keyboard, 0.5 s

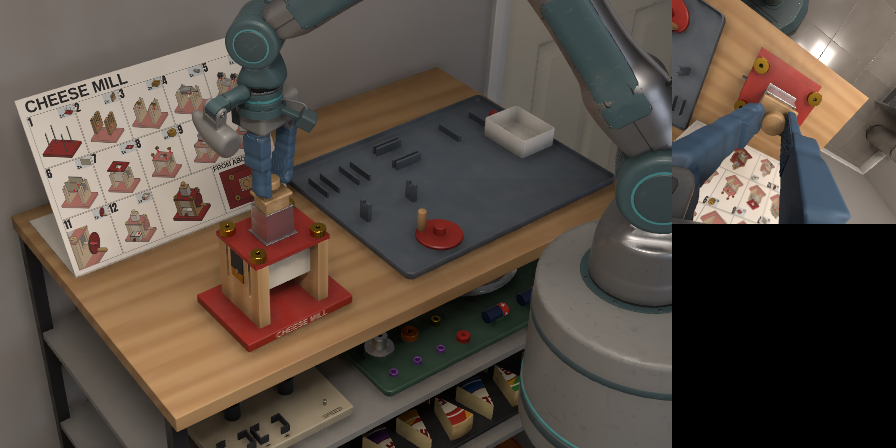R -99 931 1368, 1 100 0, -62 0 -78, 26. Base. Camera 1165, 0 59 81, 100 -1 0

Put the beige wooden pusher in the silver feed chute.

> f12 w1 x26
